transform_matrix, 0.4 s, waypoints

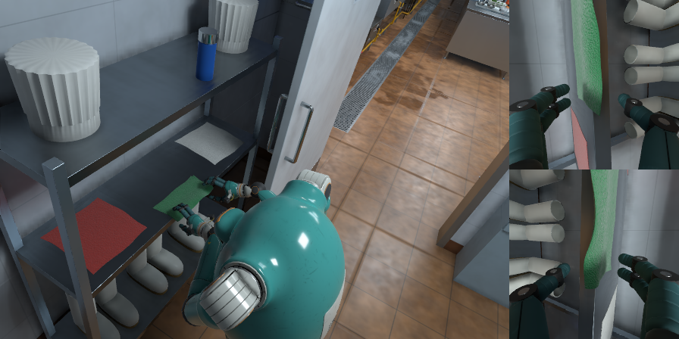R 450 -374 785, 89 20 -40, 39 10 91, 70, tips 0 -44 145, 12 43 146, -12 42 146. L 452 -167 785, 89 -23 -40, -38 10 -92, 70, tips 0 44 146, 12 -43 146, -12 -42 147. Camera -134 662 1950, 27 -72 -64, -86 -48 18
right matrix: -0.222 0.392 0.893 0.450 0.975 0.099 0.199 -0.374 -0.011 0.914 -0.405 0.785; gripper: 0.070; thumb: 0.000 -0.044 0.145; index: 0.012 0.043 0.146; middle: -0.012 0.042 0.146
left matrix: -0.256 -0.381 0.888 0.452 -0.967 0.104 -0.234 -0.167 -0.003 -0.919 -0.395 0.785; gripper: 0.070; thumb: 0.000 0.044 0.146; index: 0.012 -0.043 0.146; middle: -0.012 -0.042 0.147

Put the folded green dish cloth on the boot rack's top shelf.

right matrix: -0.221 0.308 0.925 0.453 0.975 0.076 0.208 -0.373 -0.007 0.948 -0.317 0.786
left matrix: -0.261 -0.284 0.923 0.454 -0.965 0.079 -0.249 -0.169 -0.002 -0.955 -0.295 0.787; index: 0.012 -0.043 0.147
